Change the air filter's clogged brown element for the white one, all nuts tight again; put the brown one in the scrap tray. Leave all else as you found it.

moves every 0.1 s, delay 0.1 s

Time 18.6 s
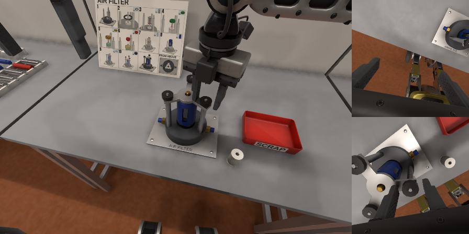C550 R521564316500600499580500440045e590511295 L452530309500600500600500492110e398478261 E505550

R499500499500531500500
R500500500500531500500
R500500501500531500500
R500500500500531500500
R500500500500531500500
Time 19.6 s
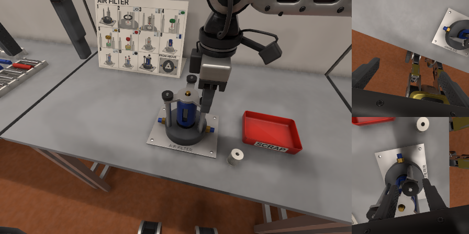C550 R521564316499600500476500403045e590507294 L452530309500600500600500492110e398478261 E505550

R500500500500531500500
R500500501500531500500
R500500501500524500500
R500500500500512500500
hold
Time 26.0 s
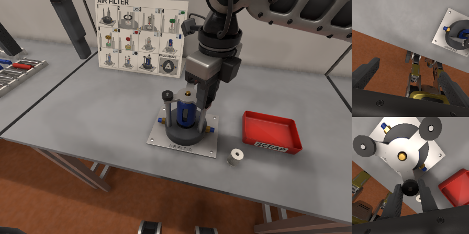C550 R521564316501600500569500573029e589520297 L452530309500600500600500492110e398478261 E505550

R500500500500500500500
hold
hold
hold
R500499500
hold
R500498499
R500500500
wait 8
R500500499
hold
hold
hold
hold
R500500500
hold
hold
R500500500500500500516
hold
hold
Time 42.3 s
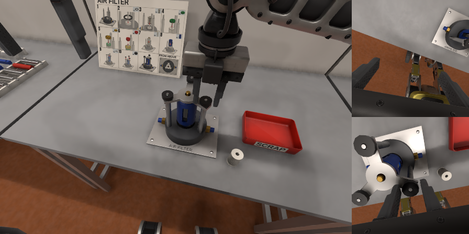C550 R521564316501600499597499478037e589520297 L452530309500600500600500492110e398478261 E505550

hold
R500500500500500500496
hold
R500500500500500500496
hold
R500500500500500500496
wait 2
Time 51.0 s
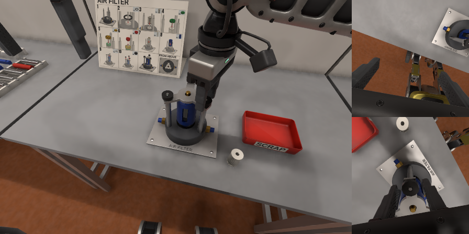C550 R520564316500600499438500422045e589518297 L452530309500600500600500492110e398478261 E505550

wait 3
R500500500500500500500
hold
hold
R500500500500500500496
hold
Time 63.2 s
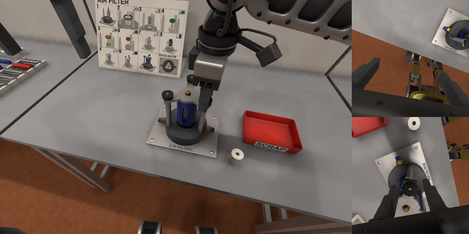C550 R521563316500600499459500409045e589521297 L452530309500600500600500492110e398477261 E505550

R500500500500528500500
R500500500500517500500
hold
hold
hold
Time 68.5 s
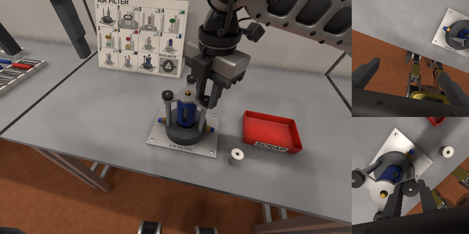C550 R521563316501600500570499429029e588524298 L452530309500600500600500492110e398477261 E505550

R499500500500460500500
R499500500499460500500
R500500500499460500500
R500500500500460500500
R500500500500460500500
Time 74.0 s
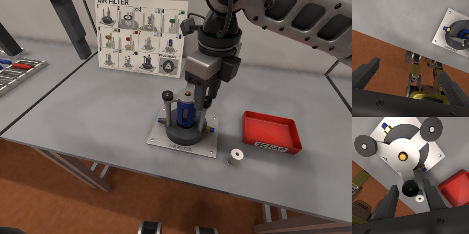C550 R521564316501600500568499573045e587527298 L452530309500600500600500492110e398477261 E505550

hold
R500499500
Re500495500
hold
hold
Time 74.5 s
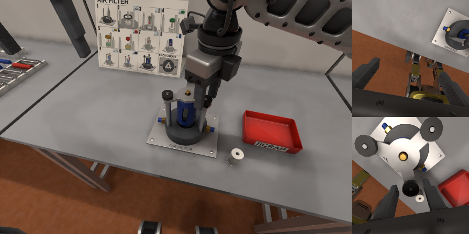C550 R520563316501600500568499573045e588524298 L452529309500600500600500492110e398477261 E505550

hold
R500500500500502500500
R500499500500513500500
R500500500500525500500
R501500500500530500500
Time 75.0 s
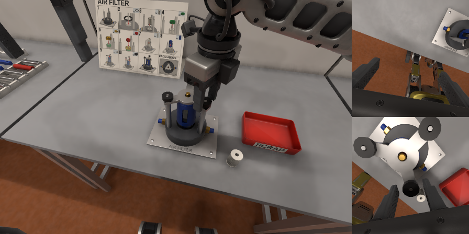C551 R518564314501600500574499568045e586525296 L449531307500600500600500491110e395478259 E505550

R501500500500531500500
R501500500500531500500
R500500500500531500500
R500500500500531499500
R500500500500531499500
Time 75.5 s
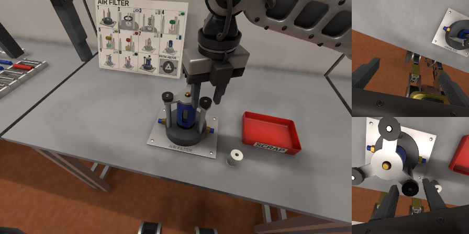C551 R518565314501600500599499517045e586524295 L449531307500600500600500491110e395478259 E505550

R500500500501531500500
R500500500501531500500
R500500500500531500500
R500500500500531500500
R500500500500531500500
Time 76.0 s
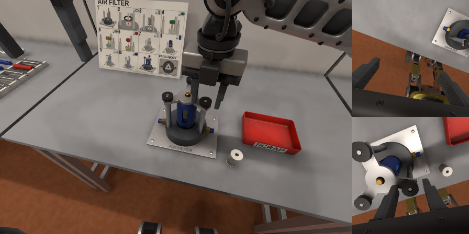C551 R518565314501600499592498460045e586524296 L449531307500600500600500491110e395478259 E505550

R500500500500531500500
R500500500500531500500
R500500500500531500500
R500500499500531500500
R500500499500531500500
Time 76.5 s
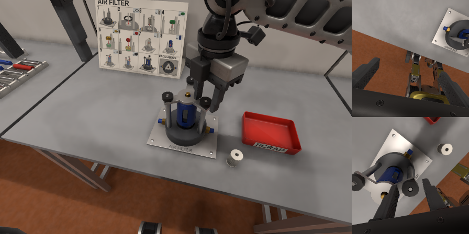C551 R518565314501600499559498420045e586523295 L449531307500600500600500491110e395478259 E505550

R500500500500531500500
R500500501501531500500
R500499500501531499500
R500499500500531499500
R499500500500531500500
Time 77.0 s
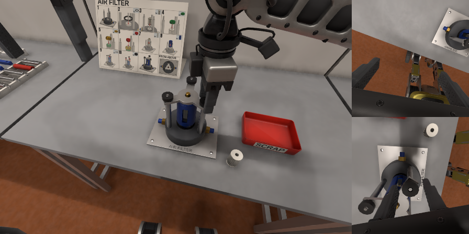C551 R518565314501600499500499400045e586522295 L449531307500600500600500491110e395478259 E505550

R500501500500531500500
R500500500500531500500
R500500500500531500500
R500500500500529500500
R500500500500518500500
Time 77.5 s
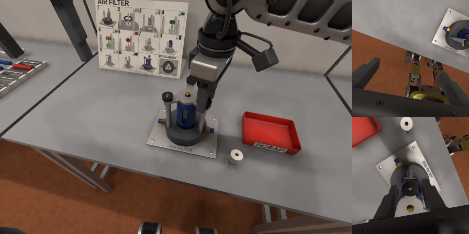C551 R518565314500600499445499417045e587521295 L449531307500600500600500491110e395478259 E505550

hold
R500500500500501500500
hold
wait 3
R500500500500500500496
hold
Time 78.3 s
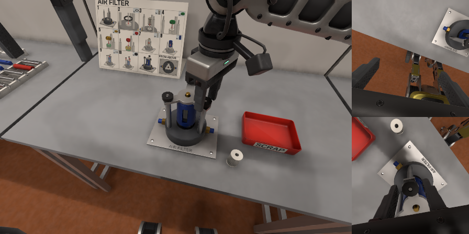C551 R518565314500600498432499427045e587520295 L449531307500600500600500491110e395478259 E505550

R500500500500500500496
hold
R500500500500500500496
hold
R500500500500500500496
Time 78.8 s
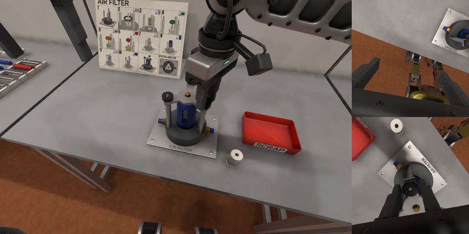C551 R518565314500600498432499427034e587520295 L449531307500600500600500491110e395478259 E505550

hold
R500500500500500500496
hold
R500500500500500500496
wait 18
R500500500500491500500
R500500500500475500500
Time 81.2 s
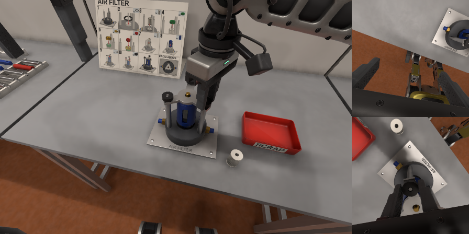C551 R518565314500600498432499427029e587520295 L449531307500600500600500491110e395478259 E505550

R500500500500464500500
R500500500500460500500
R500500500500460500500
R500500500500460500500
R500500500500460501500
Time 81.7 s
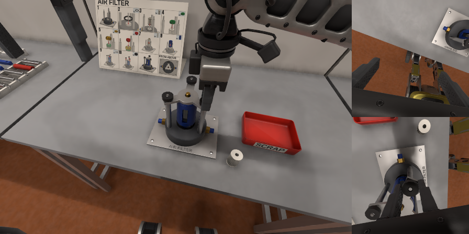C551 R518565314501600499493499400029e586522295 L449531307500600500600500491110e395478259 E505550

R500500500499460501500
R500500500499460500500
R500500500500459500500
R500500500500459500500
R500500500499460500500
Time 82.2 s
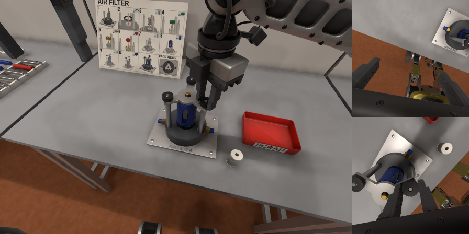C551 R518564314501600500564499423029e586524295 L449531307500600500600500491110e395478259 E505550

R500500500499460500500
R500500500500460500500
R500500500500460500500
R500500500500460500500
R500500500499460500500
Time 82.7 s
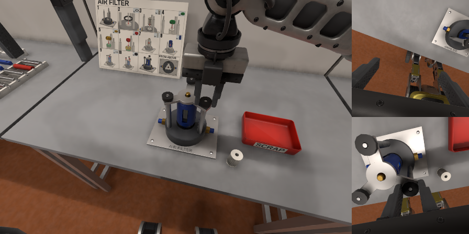C551 R518564314501600500598499479029e586525296 L449531307500600500600500491110e395478259 E505550

R500500500499460500500
R500500500500460500500
R500500500500460500500
R500500500500460500500
R500500500500468500500
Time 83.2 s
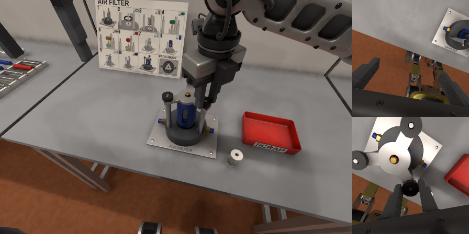C551 R518564314501600500582499557029e585527296 L449531307500600500600500491110e395478259 E505550

R500500500500484500500
hold
hold
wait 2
Re501495499
R500499500 Le500500500
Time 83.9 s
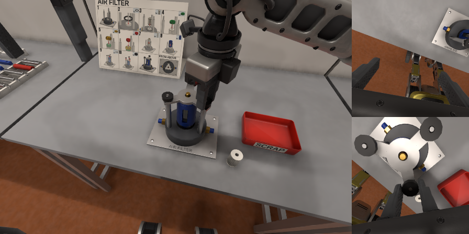C551 R518564314501600501568499573029e585527296 L449531307500600500600500491110e395478259 E505550

R500500500e500501500
hold
hold
hold
hold
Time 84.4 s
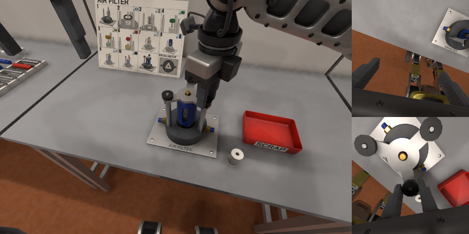C550 R521563316501600501568499573029e588525298 L452530309500600500600500492110e398477261 E505550

hold
hold
hold
hold
hold
hold
hold
hold
hold
hold
hold
hold
R500500500500500500516
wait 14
Re502496499
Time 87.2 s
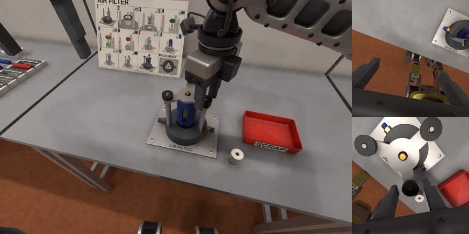C550 R521563316501600501568499573045e588525298 L452530309500600500600500492110e398477261 E505550

hold
Re501494499 L500500500
R500500499
Re501494499
hold
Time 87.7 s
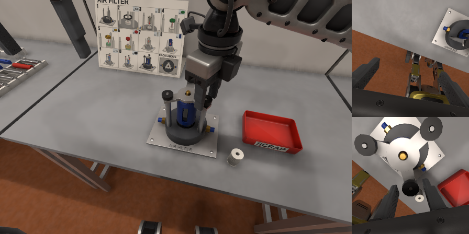C550 R521563316501600501568499573045e588523298 L452529309500600500600500492110e398477261 E505550

hold
hold
R500500500500507500500
R500500500500519500500
R500500501500528500500
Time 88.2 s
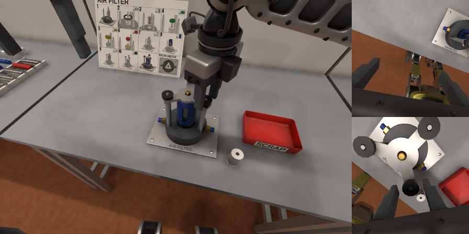C550 R521563316501600501573499568045e589522297 L452530309500600500600500492110e398477261 E505550

R500500501500531500500
R500500500500531500500
R500500500500531500500
R501500500500531500500
R501500500500531499500
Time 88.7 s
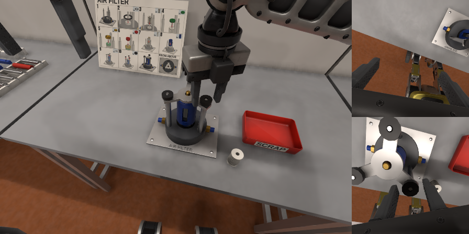C550 R521563316501600500599499517045e588521297 L452530309500600500600500492110e398477261 E505550

R500500500500531499500
R500500500500531500500
R500500499501531500500
R500500499501531500500
R500500500500531500500
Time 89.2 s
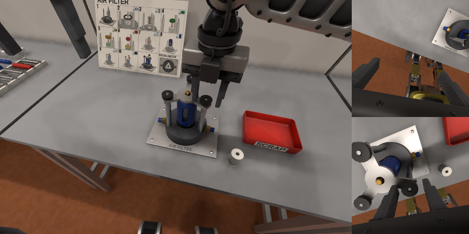C550 R521563316502600499594498466045e589520297 L452530309500600500600500492110e398477261 E505550

R500500501500531500500
R500500500500531500500
R500500500500531500500
R500500500500531500500
R500500500500531500500
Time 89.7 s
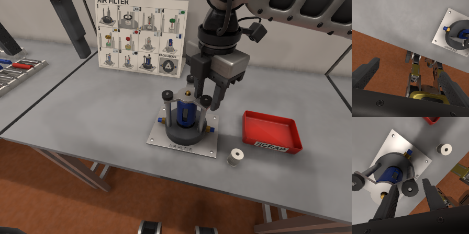C550 R521563316501600498555498416045e589519297 L452530309500600500600500492110e398477261 E505550

R500500500500531500500
R500500500500531500500
R499500500500531500500
R499500500500531499500
R500500500501531499500
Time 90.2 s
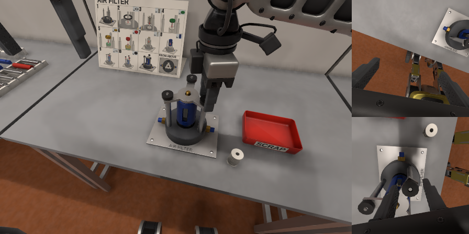C550 R521563316501600498500498400045e589518297 L452530309500600500600500492110e398477261 E505550

R500500500501531500500
R500500500500531500500
R500500500500531500500
R500500501500531500500
R500500500500524500500
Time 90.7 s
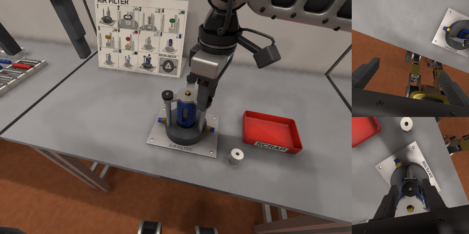C550 R521563316500600498450499414045e589516296 L452530309500600500600500492110e398477261 E505550

R500500500500512500500
hold
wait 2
R499500499
hold
hold
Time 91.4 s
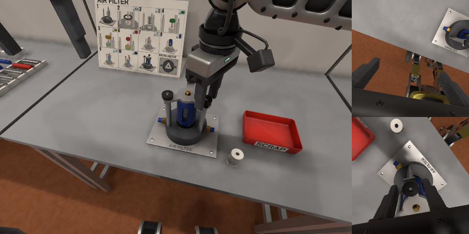C550 R521563316500600498432499427045e589515296 L452530309500600500600500492110e398477261 E505550

hold
R500500500500500500496
hold
R500500500500500500496
hold
R500500500500500500496
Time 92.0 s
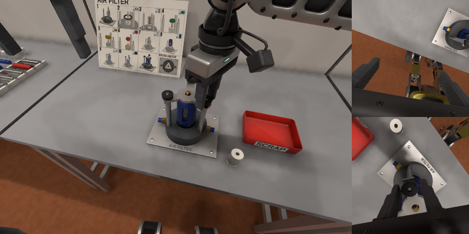C550 R520563316500600498432499427037e589515296 L452530309500600500600500492110e398477261 E505550

hold
R500500500500500500496
hold
R500500499500500500496
hold
R500500499500500500496
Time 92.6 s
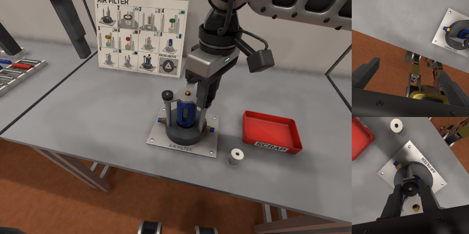C550 R520563316500600498432499427029e589515296 L452530309500600500600500492110e398477261 E505550

R500500500
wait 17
R500500500500491500500
R500500500500475500500
R500500500500464500500
R500500500500460500500
R500500500500460500500
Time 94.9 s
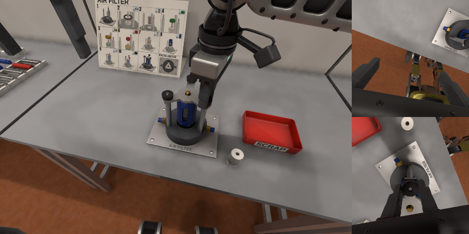C550 R521563316500600498451499413029e589517296 L452530309500600500600500492110e398477261 E505550

R500500500499460500500
R500500500499460500500
R500500500500460500500
R500500500499460501500
R500500500499460501500
